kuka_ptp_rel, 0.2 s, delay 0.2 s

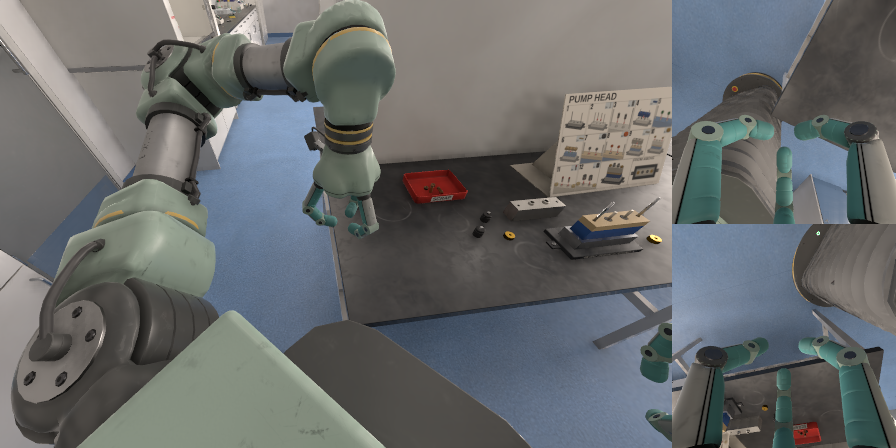R joints 94 45 -59 133 -121 145 126, 326 -206 1031, 0 0 -100, 0 100 0, 41, tips 0 -29 146, 24 14 146, -24 14 146. L joints 110 50 -80 133 -107 123 55, 332 208 1031, 0 0 -100, 98 21 0, 26, tips 0 21 132, 18 -10 133, -18 -10 133. Torso joints 296. Base. Head 37 46. Camera 90 45 1332, 56 42 -72, 60 -80 0

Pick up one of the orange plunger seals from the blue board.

R: PTP_REL {A1 -0.04, A2 0.16, A3 -0.09, A4 -0.10, A5 -0.05, A6 -0.08, A7 -0.22}
R: GRIP(40.8)
L: PTP_REL {A1 -0.02, A2 -0.17, A3 -0.06, A4 -0.14, A5 -0.05, A6 0.01, A7 0.01}
L: GRIP(26.1)
SET_base({forward -16.8, left 56.3, turn_left -5.48})
